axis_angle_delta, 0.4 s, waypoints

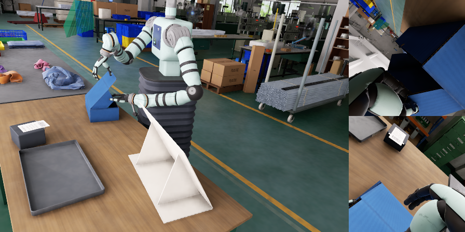R 390 100 1046, -30 -4 -95, 95 10 -30, 60, tips 13 3 105, 18 75 106, 4 76 105. L 358 166 934, 100 -4 -6, 4 100 1, 0, tips 12 -30 104, 17 -39 104, 4 -40 103. Base. Camera 479 1553 1462, -32 -86 -40, -95 30 10

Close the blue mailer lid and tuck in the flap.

right position: -0.1 0.5 -0.3; rotation: 0.78 0.04 -0.62 1.0; gripper: 6.0; thumb: 0.1 0.0 -0.1; index: 0.0 0.0 0.0; middle: 0.0 0.0 0.0
left position: 0.0 0.0 0.0; rotation: 0.44 -0.88 -0.20 0.2; thumb: 0.4 -3.3 -1.8; index: -0.3 2.5 -1.7; middle: 0.1 1.1 -0.8
base: 0.0 0.0 0.0
